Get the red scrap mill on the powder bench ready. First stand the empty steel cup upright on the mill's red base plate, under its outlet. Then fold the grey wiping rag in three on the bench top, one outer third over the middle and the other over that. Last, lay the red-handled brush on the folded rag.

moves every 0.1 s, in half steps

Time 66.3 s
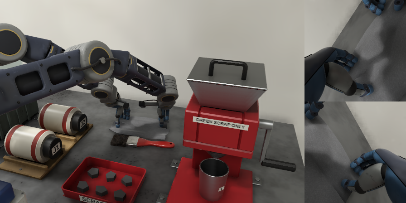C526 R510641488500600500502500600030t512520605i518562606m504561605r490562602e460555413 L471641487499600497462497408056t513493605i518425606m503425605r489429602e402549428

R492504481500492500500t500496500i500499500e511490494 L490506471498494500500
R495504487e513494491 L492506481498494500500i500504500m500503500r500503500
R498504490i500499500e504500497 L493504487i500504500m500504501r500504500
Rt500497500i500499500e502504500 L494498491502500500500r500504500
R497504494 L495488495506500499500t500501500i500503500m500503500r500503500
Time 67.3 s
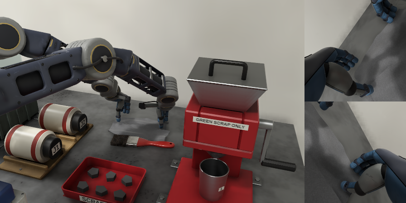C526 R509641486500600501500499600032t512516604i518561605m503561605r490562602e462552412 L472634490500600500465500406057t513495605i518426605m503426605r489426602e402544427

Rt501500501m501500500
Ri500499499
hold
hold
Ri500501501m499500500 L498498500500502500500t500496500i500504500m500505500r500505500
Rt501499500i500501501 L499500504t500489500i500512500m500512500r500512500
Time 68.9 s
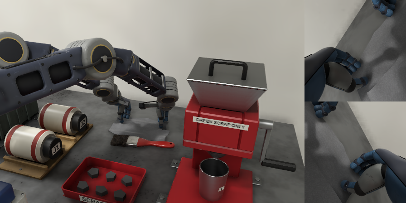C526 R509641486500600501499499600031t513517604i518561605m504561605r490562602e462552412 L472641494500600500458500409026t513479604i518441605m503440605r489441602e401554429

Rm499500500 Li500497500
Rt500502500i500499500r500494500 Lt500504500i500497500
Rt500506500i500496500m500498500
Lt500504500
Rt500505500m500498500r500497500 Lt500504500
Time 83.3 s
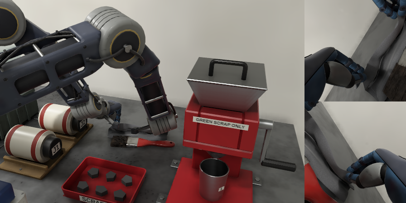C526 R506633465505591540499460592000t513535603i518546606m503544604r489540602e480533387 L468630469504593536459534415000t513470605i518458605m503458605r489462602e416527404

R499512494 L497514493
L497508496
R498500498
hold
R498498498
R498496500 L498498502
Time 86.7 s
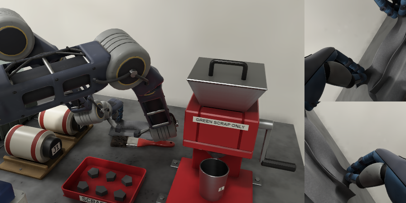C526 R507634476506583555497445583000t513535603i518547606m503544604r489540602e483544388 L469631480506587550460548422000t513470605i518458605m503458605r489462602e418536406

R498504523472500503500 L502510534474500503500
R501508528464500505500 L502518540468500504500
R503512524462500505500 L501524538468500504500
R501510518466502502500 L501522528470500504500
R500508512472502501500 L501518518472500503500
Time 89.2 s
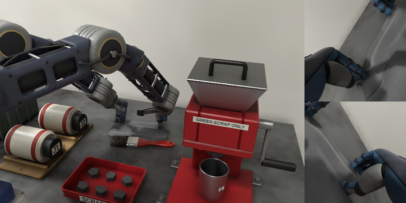C526 R508639482501599514499486599035t513516604i518563605m503563605r490564602e469544405 L471639490501599511459510410000t513470605i518458605m503458605r489462602e409544421

R498494498
R498490498
R498482498
R498476498
R498472498
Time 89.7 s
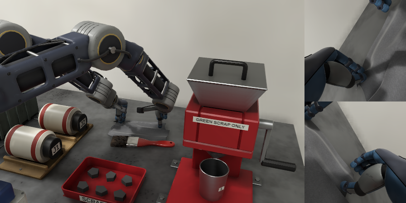C526 R508637482501599514499486599035t513516604i518563605m503563605r490564602e468541405 L471639490501599511459510410000t513470605i518458605m503458605r489462602e409544421

R498472498
R498478498
R498486498
R500492498
hold
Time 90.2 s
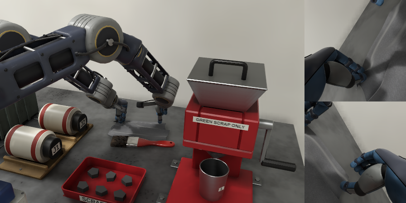C526 R508632482501599514499486599035t513516604i518563605m503563605r490564602e467537404 L471639490501599511459510410000t513470605i518458605m503458605r489462602e409544421

hold
R498500500498500498500t500502500i500498500m500498500r500497500
R497504507494500499500t500505500i500495500m500495500r500495500
R498508513490502500500r500495500
R499512516486502501500t500504500i500496500m500496500
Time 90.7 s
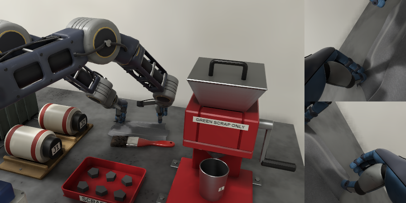C526 R508633483501600510499490600027t513519604i518559605m503560605r490559602e465540407 L471639490501599511459510410000t513470605i518458605m503458605r489462602e409544421

R499518516486500501500t500503500m500499500r500498500
R497520515488500500500t499501500m500499500
R496520509492500500500t500503500i500498500m500499500
R497520505496500501500t500499500i500499500m500501500
R500516500t500499500m500499500
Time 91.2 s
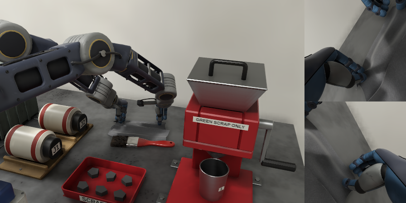C526 R508639487500600500499500600022t513522604i518556605m503558605r490557602e461550412 L471639490501599511459510410000t513470605i518458605m503458605r489462602e409544421

R500512498t500499500i500501500
R497508496m500499500
R498504498
hold
hold
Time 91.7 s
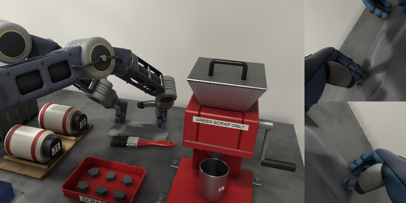C526 R508641487500600500500500600023t513521604i518556605m503557605r490557602e461552412 L470639490501599511459510410000t513470605i518458605m503458605r489462602e409544421

hold
Rt500504500i500496500m500496500r500495500
hold
R497504494t500504500i500496500m500496500r500495500
R497504493t500504500i500496500m500496500r500495500
R498504490t500504500i500496500m500495500r500495500
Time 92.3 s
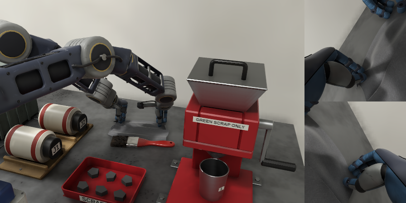C526 R508641487500600500500500600014t512525604i518552605m503552605r490551602e461552412 L470639490501599511459510410000t513470605i518458605m503458605r489462602e409544421

R498504490t500504500i500496500r500495500
R498506490t500504500i500495500m500495500r500495500
R496506491t500504500i500495500m500495500r500495500
R496506489t500505500i500495500m500495500r500494500
Rt500505500i500495500m500495500r500494500
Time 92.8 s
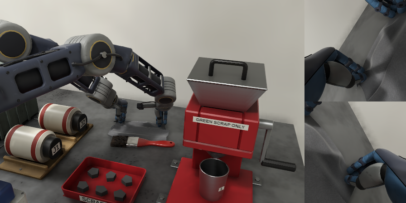C526 R508641485500600500500500600001t512531605i518545606m503544605r489543603e461550412 L470639490501599511459510410000t513470605i518458605m503458605r489462602e409544421

R498506490t501505500i500495499m500495500r500495500
Rt501505500i500494499m500495500
Rt500506500i500494499m500495500
Ri500497499m500499499
Rt501509497m501496498
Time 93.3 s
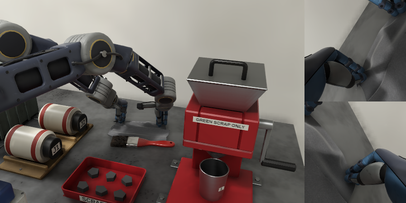C526 R508640485500600500500500600000t512532606i518539605m503542606r489539603e462549412 L470639490501599511459510410000t513470605i518458605m503458605r489462602e409544421

Rt502515495i499495498m501494497
Rt502517494i499494497m501492497
hold
hold
hold
R497498494502500500500 L498492498502500500500
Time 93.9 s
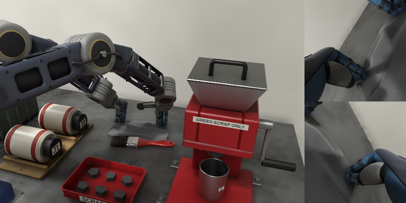C526 R508641485500600500500500600000t512533606i518539604m504541606r489539603e462549412 L470639490501599511459510410000t513470605i518458605m503458605r489462602e409544421

R497490494504500499500i499494498 L498486498504500499500
R497484494508500498500 L499482494506502499500
R497478493512500500500 L498480492506500499500
R500478488512500500500 L498480488506500499500e521482470
R497480486512500498500 L497482486508500500500e525484463
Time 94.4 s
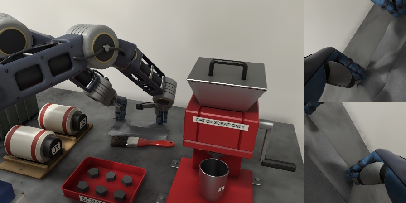C526 R508637483501600508500492600000t511536605i518540605m504539606r489539603e465543408 L470635489502599515458515410000t513470605i518458605m503458605r489462602e412540416

R497484484514500497500 L497486486510500500500e524490465
R497488484514500497500 L495488487508500498500e521492470
R496494491 L496494491504500499500e512496479
R497494496 L497496496
hold
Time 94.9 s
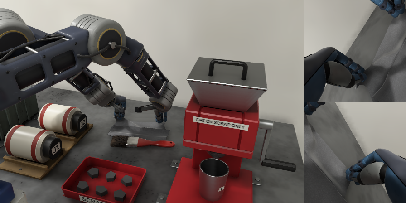C526 R507635481503599516499484599000t512536605i518540605m504539606r489539603e469538403 L470633487502598520458520411000t513470605i518458605m503458605r489462602e417538409

Rt501501500i500501501m500503500r500503500
R498498498
Rr500503500
R498498498
hold
Rt501503499
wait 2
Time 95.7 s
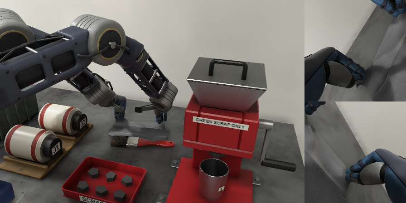C526 R507635481503599516499484599000t512535605i518542605m504542606r489542602e469538403 L470633487502598520458520411000t513470605i518458605m503458605r489462602e416538409

hold
R498498500498500500500t500501499i500501500m500501500r500501500
R498498502494500501500t500494500i501509502m499507501r500507500
R500498508490500502500t500486500i501514502m500515500r500517501
R502500510484502503500t501485499i500519500m500516499r500517500
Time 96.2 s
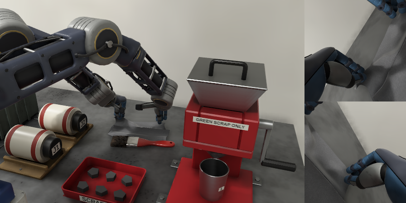C526 R507635482501599510500490599011t512527605i519549607m503551606r489553603e467539406 L470633487502598520458520411000t513470605i518458605m503458605r489462602e416538409

R500502510484502503500m500512499
R498506511486502503500i499506498r500505499
R500508508490502502500i499504499m500503500
R497514507494500501500
R496514503
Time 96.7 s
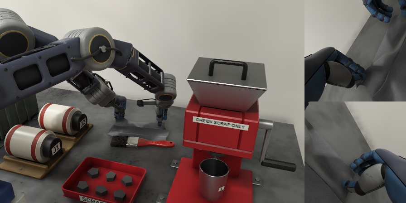C526 R508637484499600501501499600029t512519604i517560606m503561605r489561602e461546411 L470633487502598520458520411000t513470605i518458605m503458605r489462602e417538409

R496514501i500501500
R498510500
R500510498
R498506498
R498502498
hold
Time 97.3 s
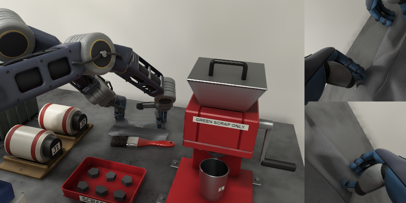C526 R507641485499600501501499600030t512518604i517560605m503561605r489561602e462549412 L470633487502598520458520411000t513470605i518458605m503458605r489462602e416538409

Rt500500501
hold
Ri501501500
R497504496
Rt501499500
hold
R497506496
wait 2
Rt500505500i500495500m500496500r500495500
hold
Ri499495500m500495500r500495500
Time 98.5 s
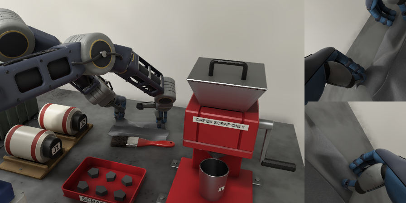C526 R507641485499600500501500600023t512521605i518557605m503557605r489557602e462549412 L470633487502598520458520411000t513470605i518458605m503458605r489462602e416538409

Rt500505500i500495500m500496500r500495500
Ri500495500m500496500r500495500
Rt500505500i500495500m500495500r500495500
Rt500505500i500494500m500495500r500495500
Rt500505500i500494500m500495500r500495500
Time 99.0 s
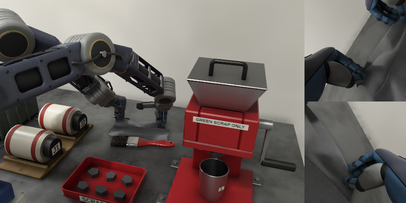C526 R507641485499600501501499600011t512526605i518550606m504550605r489549602e462549412 L470633487502598520458520411000t513470605i518458605m503458605r489462602e416538409

Rt501505500i500494500m500495500r500495500
Rt501506500i500494500m500495500r500495500
Rt501506499i500494499m500495500r500495500
R497506496t500507500i500493499m500495500r500495500
Rt500503499i500494498m500495500r500494500
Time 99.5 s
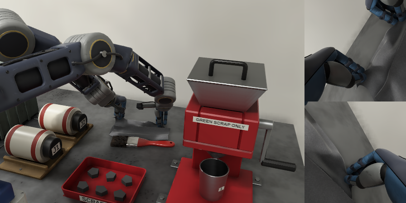C526 R507641485499600501501499600002t512530605i518544606m503544606r489542602e462549412 L470633487502598520458520411000t513470605i518458605m503458605r489462602e416538409

Rt500502499m500494499
Rt500506498i499498499m500497499
Rt501511497i499497499
Rt501516496i499495498m500498498
Rt502517495i499493497
hold
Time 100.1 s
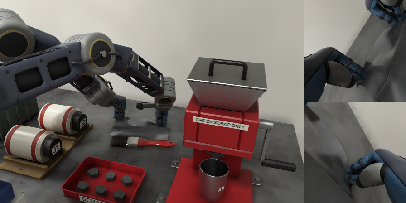C526 R507641485499600501501499600000t512531605i518543606m503543606r489538602e461549412 L470633487502598520458520411000t513470605i518458605m503458605r489462602e416538409

hold
Rm501496498
R497500496502500500500
R497492496506500497500
R499484494509500496500 L497498496502498500500
R498478492514500497500 L497498494504500497500
R498478488518500499500 L497498493506500499500
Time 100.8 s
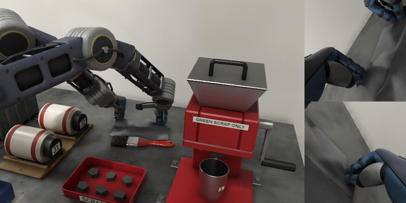C526 R508638484501600507501493600000t512531605i518544606m504544606r489538602e464544409 L470633486503598522459521411000t513470605i518458605m503458605r489462602e417538408

R495482485522500498500 L498500488508500498500
R497484482524500497500 L497500482510500498500
R496484480524500497500 L496498480512500500500
R495488476522500498500 L496496480514500499500
R495490474522498496500 L496496478514500497500
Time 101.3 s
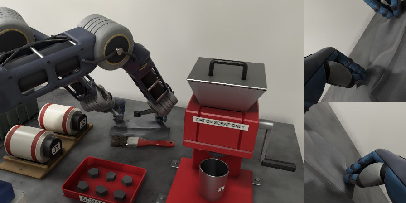C526 R507634480503596528501472596000t512532605i518544606m504544606r489538602e474538397 L470633483504595531459530414000t513470605i518458605m503458605r489462602e418536406

R496494478520498496500 L496496480512500498500
R497496484512500498500 L497496486508500498500
R498500490506500499500 L498498492504500499500
R497498496 L497498496
hold
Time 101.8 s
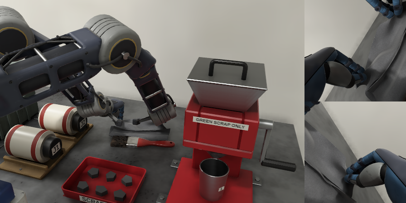C526 R506634477505593537500463593000t512532605i518544606m504544606r489538602e478538393 L469633480505593537459536416000t513470605i518458605m503458605r489462602e419536404

hold
hold
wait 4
R498490498 L498490498502500500500e504498491
R498482498504500499500 L498482498506500499500
R497476494508500500500 L497476494510500498500
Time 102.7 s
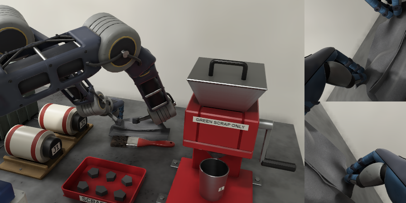C526 R506632477505592538500462592000t512532605i518544606m504544606r489538602e478536393 L469631480505592539459537417000t513470605i518458605m503458605r489462602e419535403

R498474490512500500500 L497476493512500498500
R500474488512500498500e512492479 L497476486512500498500
R497478486510500498500 L495478485510500498500
R497486484508500498500 L495484487508500498500
R496490489506500499500 L498490488
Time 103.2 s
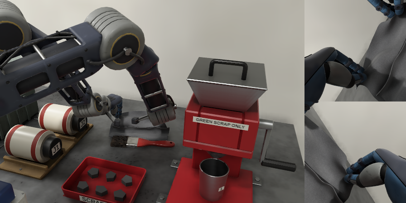C526 R506627475506588547499453588000t512532605i518544606m504544606r489538602e480533388 L469626478507588547460546421000t513470605i518458605m503458605r489462602e420531400

R497494493 L498496490502500502500
L497496496
hold
hold
hold
R501498496 L496498499
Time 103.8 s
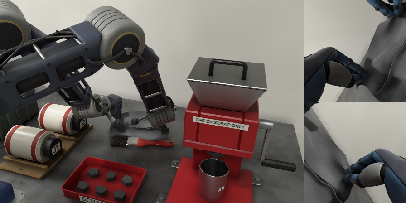C526 R506626474506588548500452588000t512532605i518544606m504544606r489538602e480533387 L469626477506587548460546421000t513470605i518458605m503458605r489462602e420531399

R505498493502500500500 L493498497500498498500
R505498493504500501500 L491498496502498498500
R503498493504500499500 L491498496504500499500
L493498495
hold
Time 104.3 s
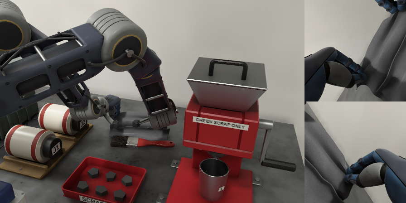C526 R507626473506587550499450587000t512532605i518544606m504544606r489538602e481534386 L467626476506587550460548422000t513470605i518458605m503458605r489462602e420531399

R500496498
hold
hold
hold
R500498498
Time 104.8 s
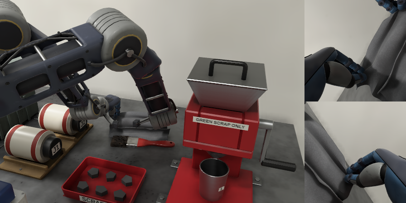C526 R507626473506587550499450587000t512532605i518544606m504544606r489538602e481533386 L467626476506587550460548422000t513470605i518458605m503458605r489462602e420530399

hold
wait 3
R498504502 L496506503
R499514506 L497514507
R500520508 L498520511
R500520508 L500524508
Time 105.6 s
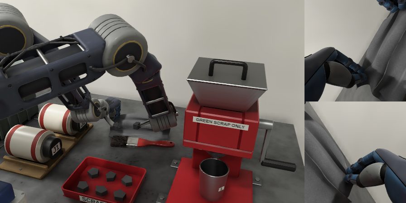C526 R508630474506587550499450587000t512532605i518544606m504544606r489538602e481537387 L467629478506587550461548421000t513470605i518458605m503458605r489462602e420533400

R500520508 L499524506
R501518504 L499522504
R500514500 L498516500
R500512498 L497512496
hold
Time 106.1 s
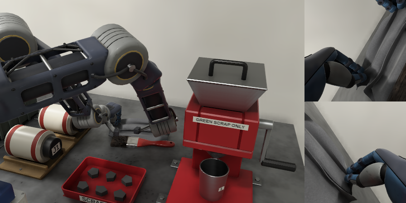C526 R508635475506587549499450587000t512532605i518544606m504544606r489538602e482542389 L467635479506587550460548422000t513470605i518458605m503458605r489462602e421539402

L498500498
hold
hold
R497488496 L498488498
R497478494 L497478496e500484492
R496474489 L496474491e502480487
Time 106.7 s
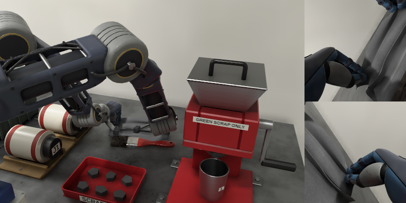C526 R508633475506587550499450587000t512532605i518544606m504544606r489538602e482540388 L467633478506587550461548422000t513470605i518458605m503458605r489462602e421537401

R496478480 L495478483
R495484476 L495482476
R495488474 L495490473
R495496473 L493498473
R497502472 L495502474
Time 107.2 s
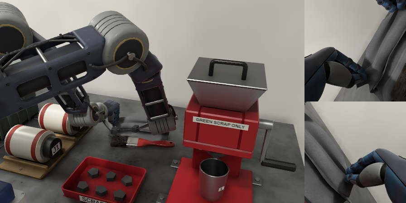C526 R507630469507587550499450587000t512532605i518544606m504544606r489538602e482535385 L466629473506587550461548422000t513470605i518458605m503458605r489462602e421532398

R497508474 L495506474
R496510480 L496508478
R496506489 L496506489
hold
R500498498
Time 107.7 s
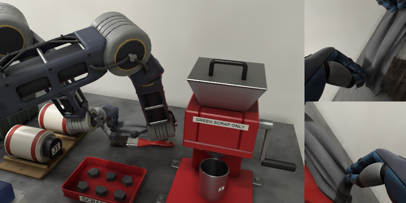C526 R506632465506587550499450587000t512532605i518544606m504544606r489538602e483535383 L466631469506587550460548422000t513470605i518458605m503458605r489462602e422533396

L498498498
hold
Ri499492497
R496496501t501507497i499499499m500502499r499507501
R494494503496500501500t500492500i500512501m500510500r499520502
R495492505492498502500t500482500i500520500m500520500r500527501
R495488507488498502500t500480500m500516500
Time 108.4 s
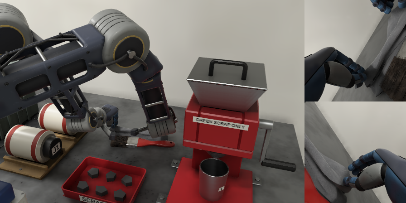C526 R506631466505589546499454589023t512522605i518557606m504557606r488560604e482534384 L466631469506587550460548422000t513470605i518458605m503458605r489462602e422533396

R498482511482500503500t500487499i500512499m500512499r501510498
R498474513478500502500r501504498
R499470515476500503500m500503500
R501468516474500503500r500501500
R501472518474500503500
